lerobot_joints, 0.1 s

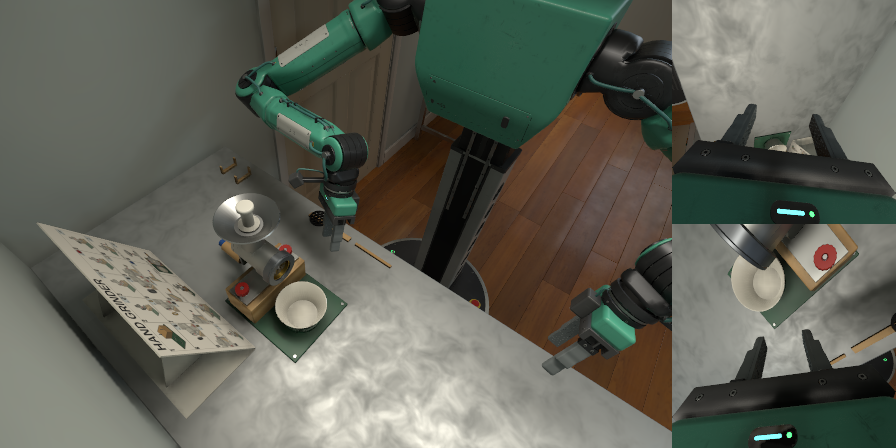R joints 50 39 -70 124 44 -90 109, 488 -110 178, 31 10 -94, -52 -82 -26, 47. L joints 5 63 -3 130 65 -82 -53, 479 354 263, 40 -23 -89, 92 3 40, 70. Torso joints 821. Base. Camera 889 219 864, -50 -39 -77, -63 77 2
{"right_j1.pos": 49.8, "right_j2.pos": 38.7, "right_j3.pos": -70.1, "right_j4.pos": 124.3, "right_j5.pos": 44.0, "right_j6.pos": -90.5, "right_j7.pos": 109.5, "right_grip.pos": 42, "left_j1.pos": 4.8, "left_j2.pos": 62.6, "left_j3.pos": -3.1, "left_j4.pos": 129.9, "left_j5.pos": 65.5, "left_j6.pos": -81.8, "left_j7.pos": -53.2, "left_grip.pos": 63, "t1.pos": 820.5, "forward.pos": 0.0, "left.pos": 0.0, "turn_left.pos": 0.0}

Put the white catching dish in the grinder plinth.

{"right_j1.pos": 58.2, "right_j2.pos": 42.7, "right_j3.pos": -70.4, "right_j4.pos": 129.8, "right_j5.pos": 55.0, "right_j6.pos": -92.0, "right_j7.pos": 87.4, "right_grip.pos": 52, "left_j1.pos": 5.1, "left_j2.pos": 62.6, "left_j3.pos": -3.2, "left_j4.pos": 129.8, "left_j5.pos": 65.6, "left_j6.pos": -81.9, "left_j7.pos": -53.2, "left_grip.pos": 63, "t1.pos": 820.4, "forward.pos": 0.0, "left.pos": 0.0, "turn_left.pos": 0.0}
